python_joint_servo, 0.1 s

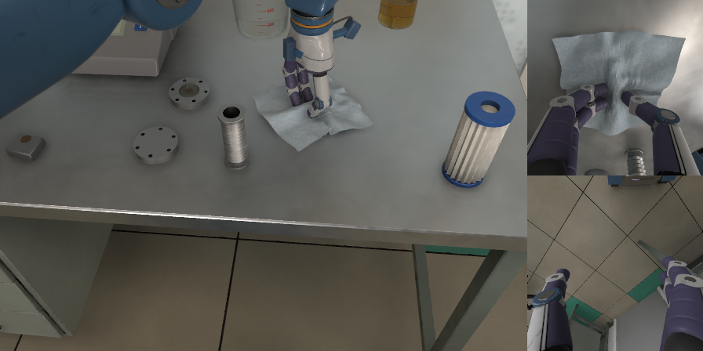R joints 117 0 66 0 -50 -90, 658 -225 92, 0 0 -100, 0 100 0, 126, tips 0 -75 146, 12 74 147, -12 74 147. L joints 96 18 35 -2 -60 59, 675 409 17, -1 0 -100, -24 -97 0, 17, tips 0 17 145, 12 -17 146, -12 -17 147. Torso joints 783. Camera 252 -32 565, 38 52 -77, 78 -63 -4
right.servo_j([2.042, 0.000, 1.150, 0.000, -0.877, -1.571])
right.gripper.move(0.126)
right.move_thumb(0.000, -0.075, 0.146)
right.move_index(0.012, 0.074, 0.147)
right.move_middle(-0.012, 0.074, 0.147)
left.servo_j([1.669, 0.313, 0.613, -0.032, -1.041, 1.036])
left.gripper.move(0.017)
left.move_thumb(0.000, 0.017, 0.145)
left.move_index(0.012, -0.017, 0.146)
left.move_middle(-0.012, -0.017, 0.147)
torso.move(0.783)

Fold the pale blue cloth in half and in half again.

right.servo_j([2.038, -0.001, 1.142, 0.000, -0.882, -1.570])
left.servo_j([1.657, 0.312, 0.601, -0.029, -1.046, 1.036])
left.gripper.move(0.010)
left.move_thumb(0.000, 0.012, 0.145)
left.move_index(0.012, -0.013, 0.146)
left.move_middle(-0.012, -0.012, 0.146)
